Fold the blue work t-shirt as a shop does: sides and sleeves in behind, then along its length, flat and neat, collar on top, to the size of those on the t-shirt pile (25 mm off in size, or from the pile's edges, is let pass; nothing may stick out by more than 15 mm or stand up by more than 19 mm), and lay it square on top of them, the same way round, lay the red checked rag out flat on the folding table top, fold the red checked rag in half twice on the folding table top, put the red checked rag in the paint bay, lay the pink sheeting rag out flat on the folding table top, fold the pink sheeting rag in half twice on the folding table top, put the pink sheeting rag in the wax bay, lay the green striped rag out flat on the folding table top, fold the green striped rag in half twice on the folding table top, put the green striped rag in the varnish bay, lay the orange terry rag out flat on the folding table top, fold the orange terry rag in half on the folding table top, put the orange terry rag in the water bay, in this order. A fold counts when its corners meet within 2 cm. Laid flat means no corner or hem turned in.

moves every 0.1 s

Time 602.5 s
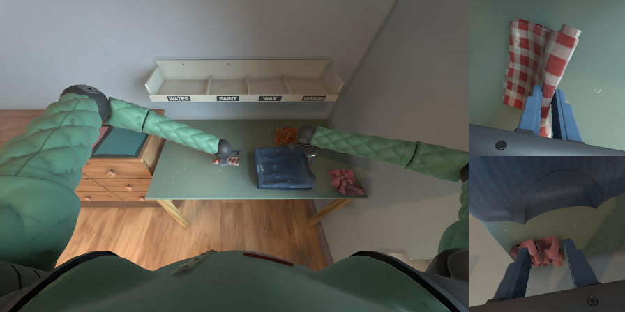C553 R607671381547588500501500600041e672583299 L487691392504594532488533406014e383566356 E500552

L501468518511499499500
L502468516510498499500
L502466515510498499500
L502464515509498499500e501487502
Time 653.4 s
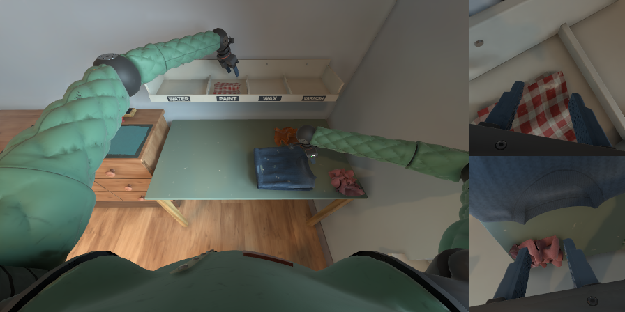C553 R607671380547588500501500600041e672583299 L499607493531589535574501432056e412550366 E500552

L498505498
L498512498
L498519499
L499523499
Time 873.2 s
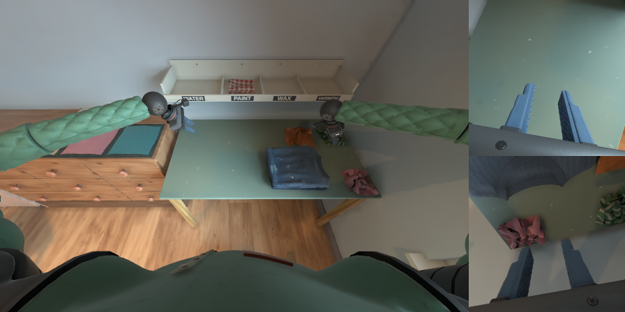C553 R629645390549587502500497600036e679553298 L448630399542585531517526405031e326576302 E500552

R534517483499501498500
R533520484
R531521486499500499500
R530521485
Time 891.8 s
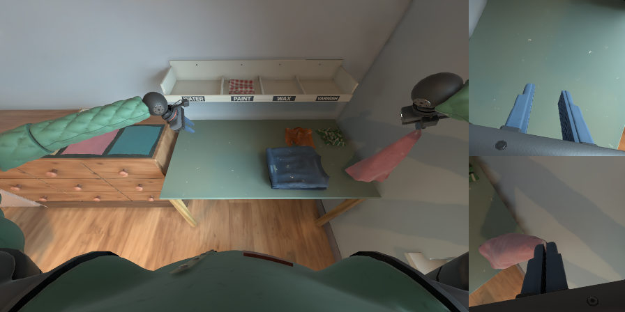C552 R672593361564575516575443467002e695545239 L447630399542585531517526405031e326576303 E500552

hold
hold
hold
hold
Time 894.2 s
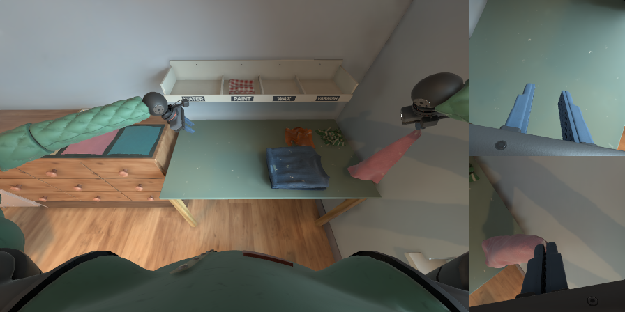C552 R672593361564575517575443467002e695545239 L447630399542585531517526405031e326576303 E500552

hold
hold
hold
hold
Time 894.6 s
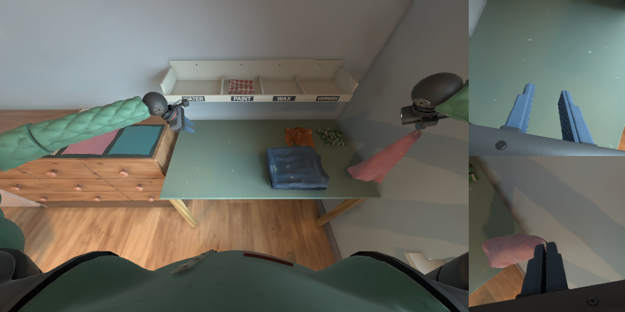C552 R672593361564575517575443467002e695545239 L447630399542585531517526405031e326576303 E500552

hold
hold
hold
hold
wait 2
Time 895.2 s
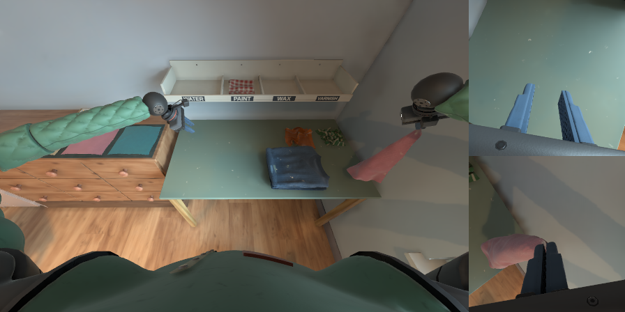C552 R672593361564575517575443467002e695545239 L447630399542585531517526405031e326576303 E500552

hold
hold
hold
hold
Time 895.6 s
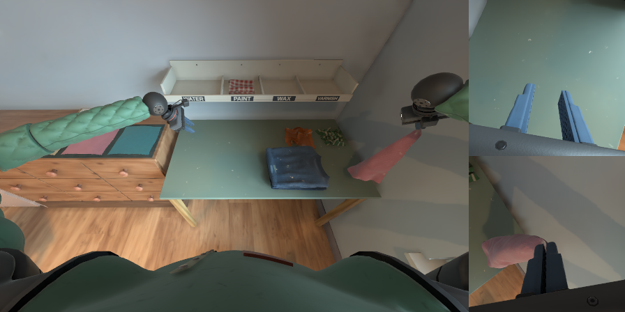C552 R672593361564575517575443467002e695545239 L447630399542585531517526405031e326576303 E500552

hold
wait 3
R497490501500499499500 L500499499
R494482504500498499500 L501499499
R490474506499497498500 L502500498500500499500
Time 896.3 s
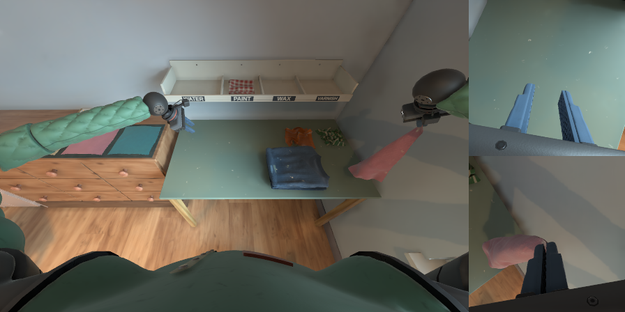C552 R671589363564575518576443468002e695545240 L448630400542585531517526405031e326577303 E500552

R487469508499497498500 L502500498
R483469509500497498500 L502500498501500499500
R480475509500496498500 L502500498
R476483510499496500500 L501500498500500499500
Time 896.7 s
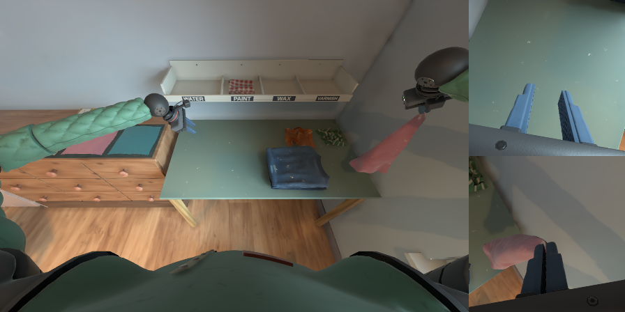C552 R664578367565573520576440473002e695546247 L449630399543584531517527405031e326577303 E500552

R474488510499496502500 L500500498500499498500
R467490511500496504500 L500501498501499497500
R461490511500496505500 L500502497501499498500
R455490511499495505500 L499502497500499498500
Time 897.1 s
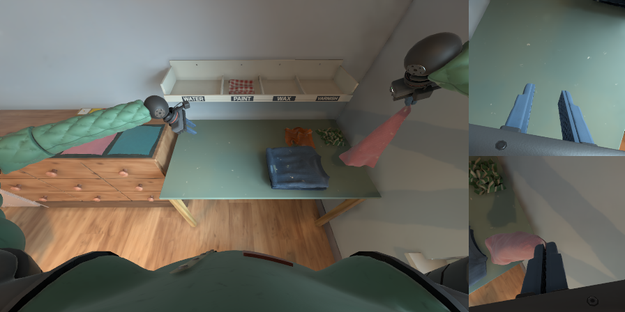C552 R650574372560577523580444478002e693548258 L450631398545583532519527405031e326578302 E500552

R452492512499495505500e491505543 L500502497500499498500
R449492513500496504500e489504546 L500503497501499498500
R448492513500496504500 L500503497501498498500
R446494513499496505500 L499503497500498497500
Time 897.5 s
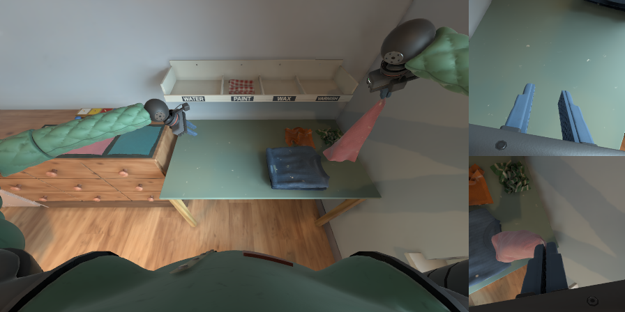C552 R629571378553581527585450484002e689549275 L450633398547581534522526406031e325579300 E500552

R446496513499496505500 L500502497500499497500
R448498512500495505500e480503546 L500502497501499498500
R448499512500495506500e479492544 L501502497501499498500
R452499510499496506500e481482539 L501502497501499498500
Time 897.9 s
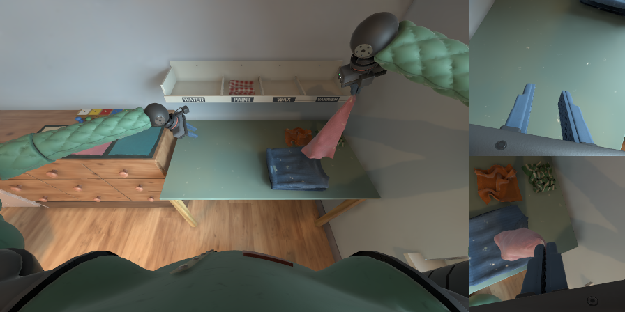C552 R606571384544585529590456491002e682550294 L451636397549579535524526407031e325581298 E500552

R453499510499495507500e481481536 L501503496500499498500e503507503
R450498511499495507500e478483537 L501501496500499498500
R450501511498496507500e477493538 L501501496501499497500
R450502510498496508500e474501538 L501502497501499497500
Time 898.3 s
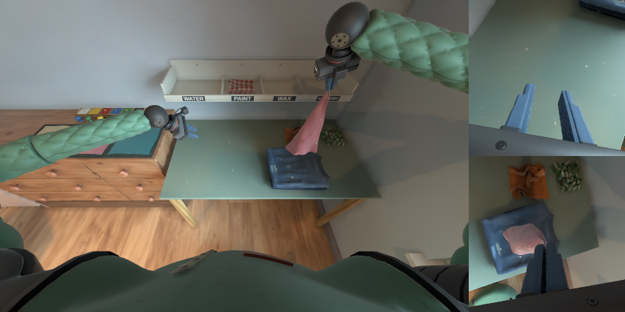C552 R584571389534589530594465497002e673542309 L451636396552578536527526407031e324581297 E500552

R450501510498495508500 L501502497501499498500
R451501511498495508500 L502502496500499498500
R452502511499495507500 L502501497500499498500
R452502509499495507500 L502502497501499498500
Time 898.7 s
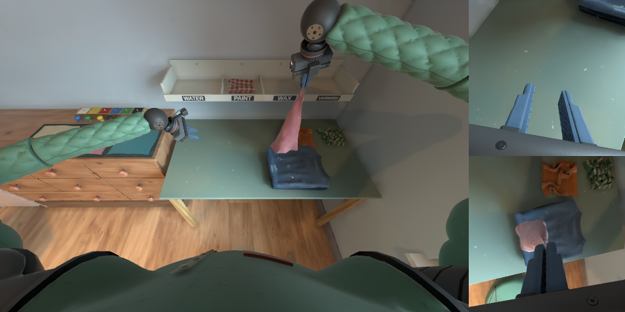C553 R562571395522593529597476505002e663543323 L452637395554576537529525408031e324582295 E500552

R454503508498496507500e472506530 L502501496501499498500
R454503508498496508500e471507528 L502502495501499498500
R457502508499496508500e473506525 L503503494501499498500
R460504508499495507500 L504504494500498497500
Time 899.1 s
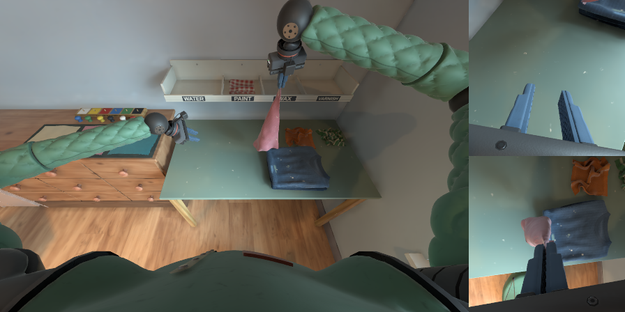C553 R542574399510596527598487512002e652546334 L453640393555573539531525408031e324583294 E500552

R464504508498495507500 L504503495500498497500
R466506507497495506500 L505505494500498497500
R468508506497496505500 L507505493500498496500
R468511505497495505500 L508506492500498496500
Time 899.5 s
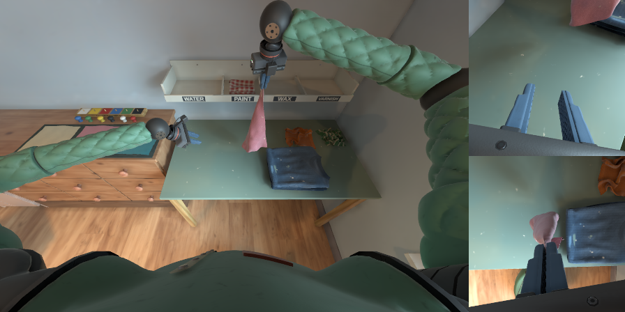C553 R526577402500597523598496519002e642550342 L455642391558570541536523409031e324586292 E500552

R471511504497495505500 L507506492501498497500
R477509502497496504500 L507505493500498497500
R485506501498498503500e488505508 L506503495500499497500
R493503500e492504505
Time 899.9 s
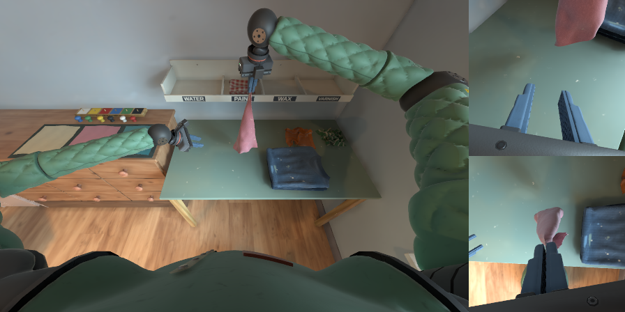C553 R516582404493598519597502524002e635553347 L458645388560568542539521410031e324588290 E500552

Re495504503
L501498499
hold
hold
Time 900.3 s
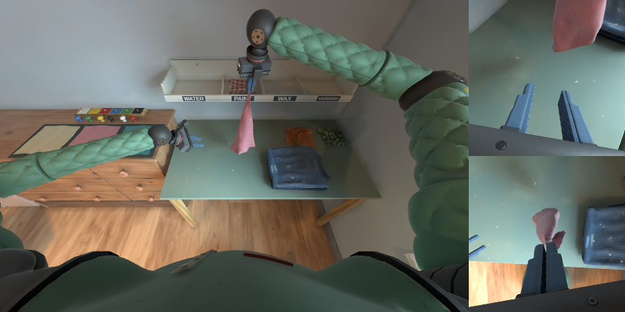C553 R515582404493598519597502524002e635553347 L458645388561567542539522410031e324588290 E500552

L501499499
R502499498
R503499498
hold
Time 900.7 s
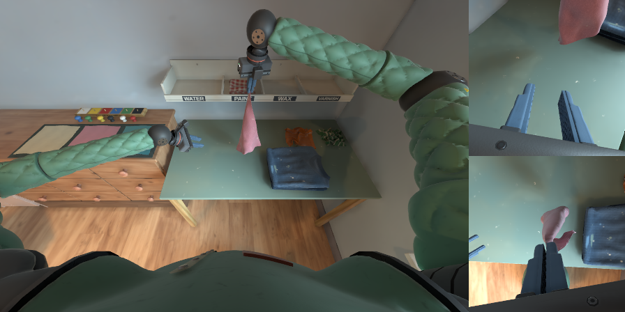C553 R516582404493598519597502524002e635553347 L458645388561567542539522410031e324589290 E500552

hold
hold
hold
hold
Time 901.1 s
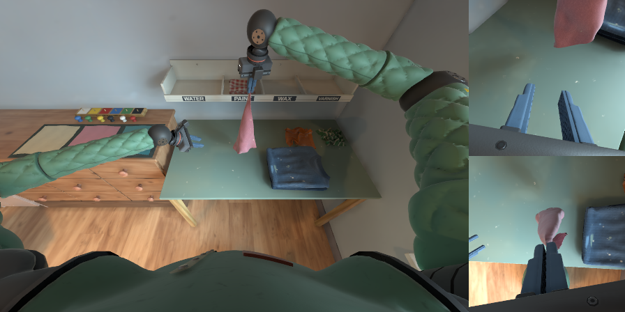C553 R516582404493598519597502524002e635553347 L458645389561567542539522410031e324589290 E500552

hold
hold
hold
hold
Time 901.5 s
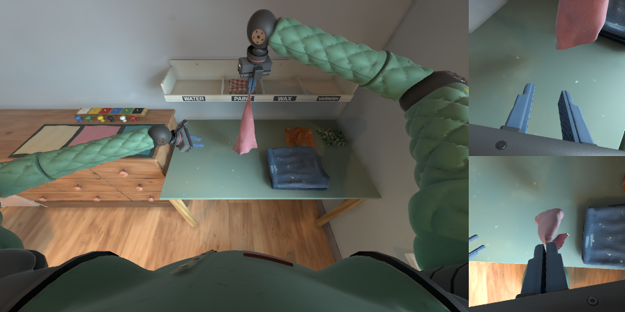C553 R516582404493598519597502524002e635553347 L458645388561567542539522410031e324589290 E500552

hold
hold
hold
hold
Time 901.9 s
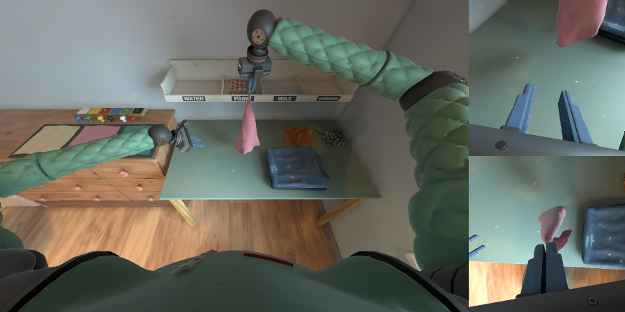C553 R516582404493598519597502524002e635553347 L458645388561567542539522410031e324589290 E500552

hold
hold
hold
hold
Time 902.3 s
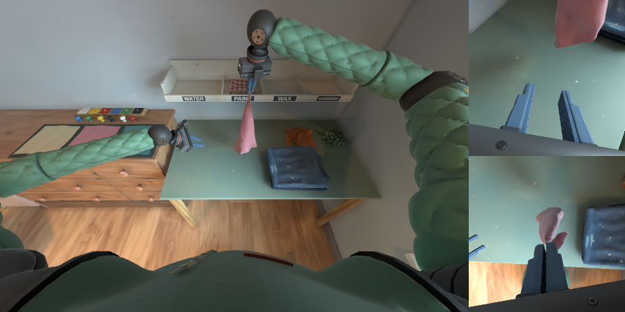C553 R516582404493598519597502524002e635553347 L458645389561567542539522410031e324589290 E500552

hold
hold
hold
hold
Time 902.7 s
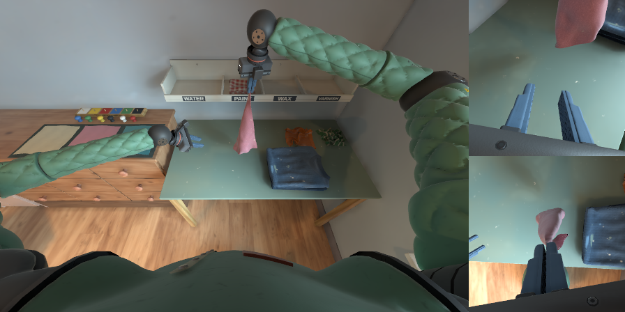C553 R516582404493598519597502524002e635553347 L458645389561567542539522410031e324589290 E500552

hold
hold
hold
hold
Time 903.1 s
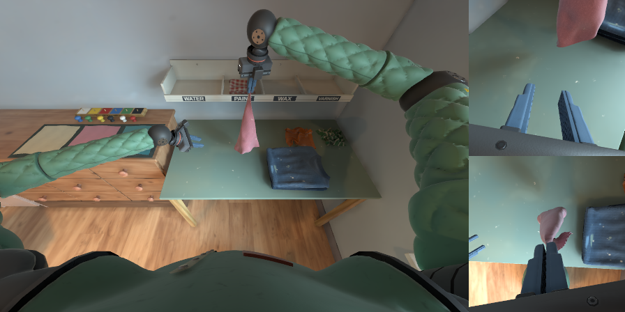C553 R516582404493598519597502524002e635553347 L458645389561567542539522410031e324589290 E500552

hold
hold
hold
hold
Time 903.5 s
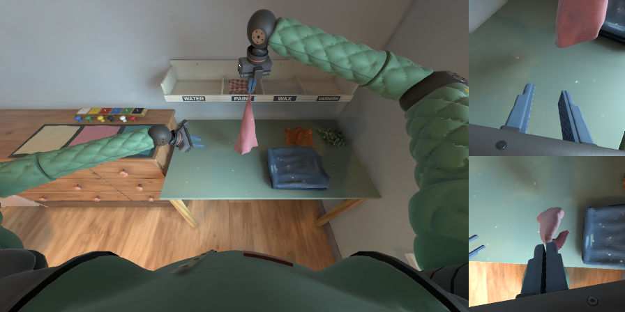C553 R516582404493598519597502524002e635553347 L458645389561567542539522410031e324589290 E500552

hold
hold
hold
hold
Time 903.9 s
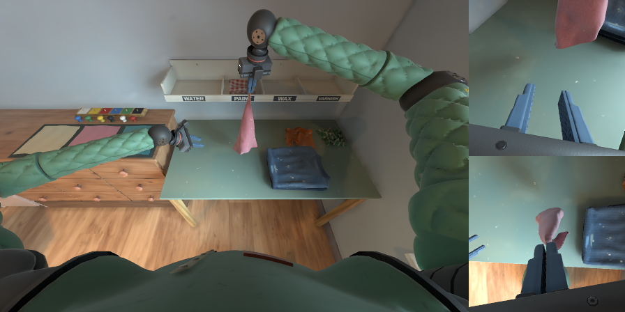C553 R516582404493598519597502524002e635553347 L458645388561567542539522410031e324589290 E500552

hold
hold
hold
hold
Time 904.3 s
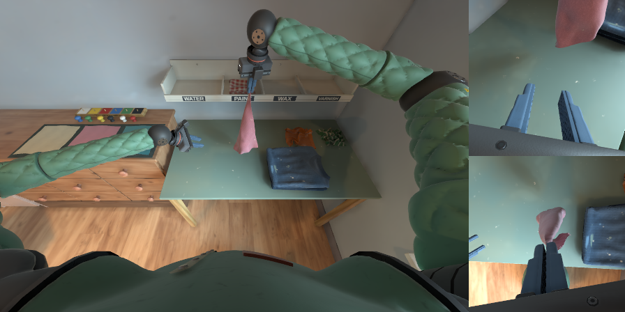C553 R516582404493598519597502524002e635553347 L458645389561567542539522410031e324589290 E500552

hold
hold
hold
hold
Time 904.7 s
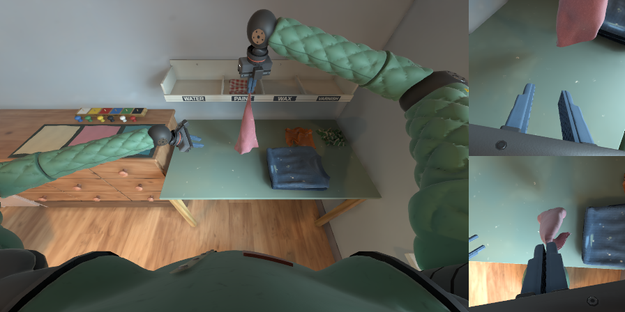C553 R516582404493598519597502524002e635553347 L458645388561567542539522410031e324589290 E500552

hold
hold
hold
hold
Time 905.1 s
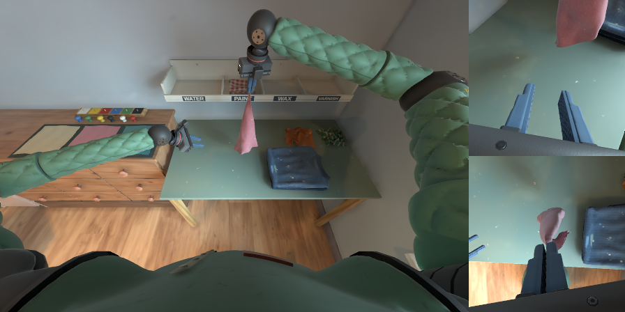C553 R516582404493598519597502524002e635553347 L458645389561567542539522410031e324589290 E500552

hold
hold
hold
hold
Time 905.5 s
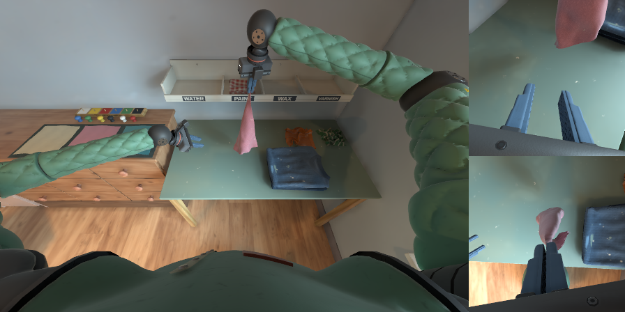C553 R516582404493598519597502524002e635553347 L458645388561567542539522410031e324589290 E500552

hold
hold
hold
hold
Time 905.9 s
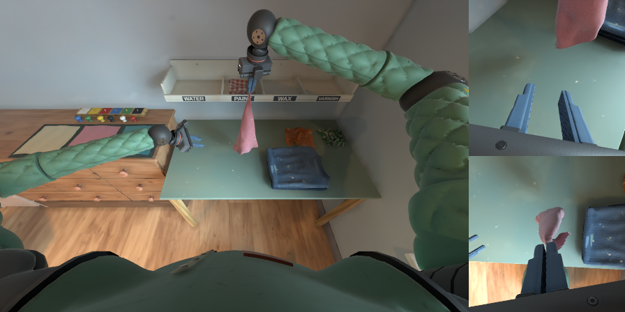C553 R516582404493598519597502524002e635553347 L458645389561567542539522410031e324589290 E500552

hold
hold
hold
hold
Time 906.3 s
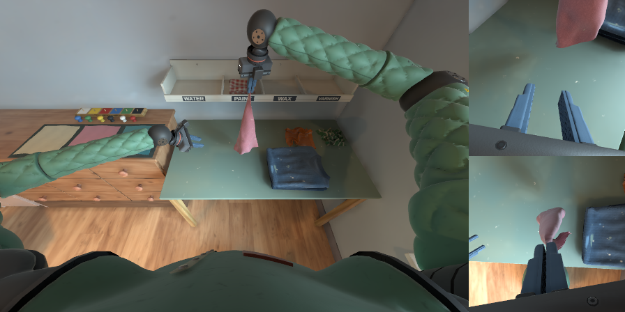C553 R516582404493598519597502524002e635553347 L458645389561567542539522410031e324589290 E500552

hold
hold
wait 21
R501498499500502501500 L503498497500499500500
R501498499500506502500 L506498495500497500500
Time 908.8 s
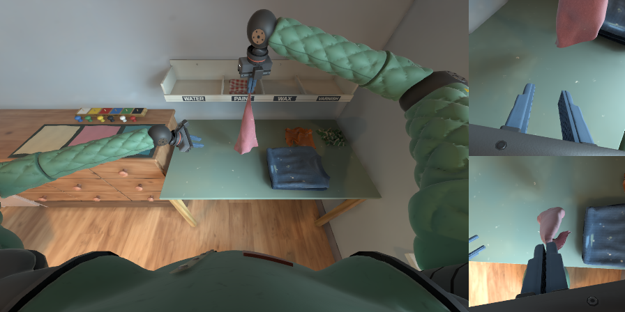C553 R516582404493598519597503523002e635553347 L458645388560567543539521411031e324589290 E500552

R501499500499510502500 L509498493499496499500
R500499501498513502500 L511498491499495498500
R499498501498514502500 L512498489499495498500
R499498500499513503500 L512498490499495499500
